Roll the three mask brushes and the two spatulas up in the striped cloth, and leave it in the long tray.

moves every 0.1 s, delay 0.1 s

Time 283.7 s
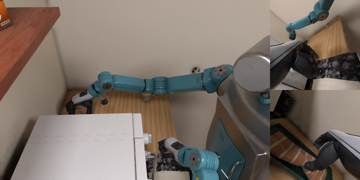C536 R437680446480598499403480489061t515509624i521584625m504585625e536659470 L536677382486596522551526418035t515479624i521428625m504429625e557660282

R505483498
R505486498
R505490499500500499500
R503494500
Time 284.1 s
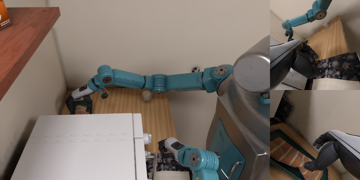C536 R439673445482598498402482489061t515509624i521584625m504585625e535656470 L536677382486596522551526418035t515479624i521428625m504429625e557660282

hold
hold
hold
hold
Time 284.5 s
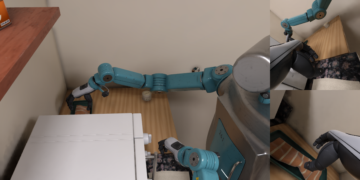C536 R440671445483599498402483489061t515509624i521584625m504585625e535655471 L536677382486596522551526418035t515479624i521428625m504429625e557660282

hold
R505499499t500499500i500502500m500501500
R510497499t500493500i500507500m500507500
R515494500500500501500t500488500i500512500m500512500
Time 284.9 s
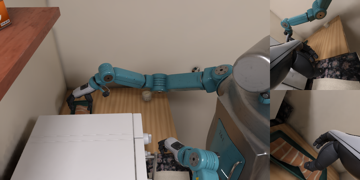C536 R441671445483599498402483489062t515509624i521585625m504585625e535656471 L536677382486596522551526418035t515479624i521428625m504429625e557660282

R519492501t500484500i500512501m500516500
R524490500t500485499i500514499m500515500
R529490499499501500500i500509498
R531489499t500496499
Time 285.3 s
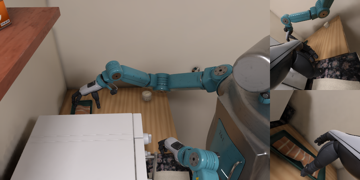C536 R450667445482598498402482489096t515490624i521603625m504604625e539658476 L536677382486596522551526418035t515479624i521428625m504429625e557660282

R532488500500500501500
R532489501500500501500
R531490501e513499517
R527490501
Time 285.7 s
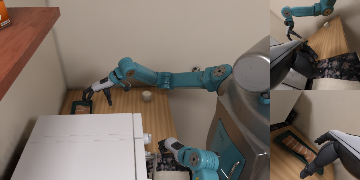C536 R463662445480598498403479490096t515488623i521601626m504606625e545661483 L536677382486596522551526418035t515479624i521428625m504429625e557660282

R522491501500501500500
R515493501
R510496500
R506498500
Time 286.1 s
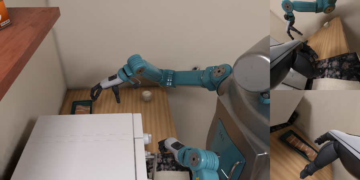C536 R472659445479598498403479491096t515488623i521601626m504606625e549660488 L536677382486596522551526418035t515479624i521428625m504429625e557660282

hold
hold
hold
hold
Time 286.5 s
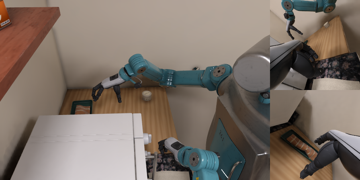C536 R473659445479598498403479491096t515488623i521601626m504606625e549660488 L536677382486596522551526418035t515479624i521428625m504429625e557660282

hold
hold
hold
hold
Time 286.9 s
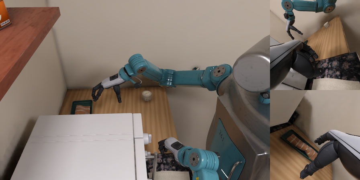C536 R473659445479598498403479491096t515488623i521601626m504606625e549660488 L536677382486596522551526418035t515479624i521428625m504429625e557660282

hold
hold
hold
hold
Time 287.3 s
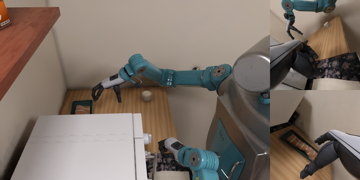C536 R473659445479598498403479491096t515488623i521601626m504606625e549660488 L536677382486596522551526418035t515479624i521428625m504429625e557660282

done
